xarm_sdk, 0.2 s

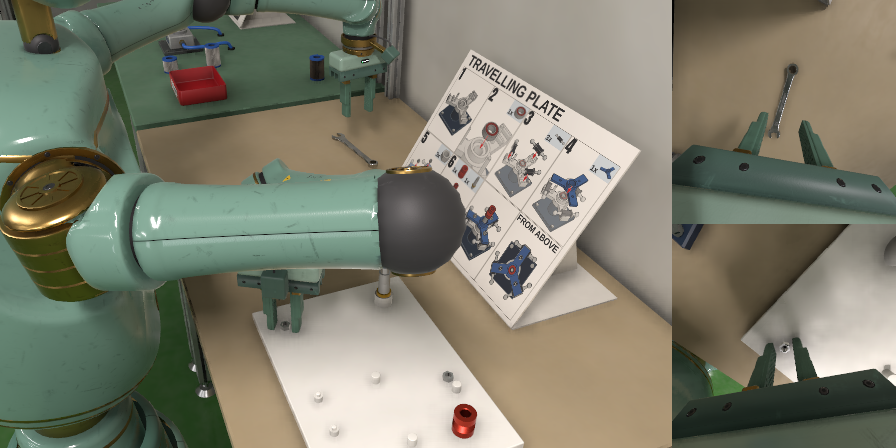R 315 -136 13, 0 0 -100, 83 -55 0, 24. L 646 329 94, 0 -1 -100, -99 -13 0, 44. Base. Camera 107 -796 640, 33 76 -56, 92 -40 0
right.set_servo_cartesian([314.6, -135.7, 12.9, -180.0, 0.1, 56.5])
right.set_gripper_position(188)
left.set_servo_cartesian([646.3, 328.6, 94.0, 179.8, -0.3, -82.5])
left.set_gripper_position(340)
base.move(0.0, 0.0, 0.0)

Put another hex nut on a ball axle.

right.set_servo_cartesian([314.7, -135.6, 12.4, -180.0, 0.0, 56.5])
right.set_gripper_position(169)
left.set_servo_cartesian([646.3, 328.8, 93.9, 179.8, -0.3, -82.5])
base.move(0.0, -0.1, 0.0)
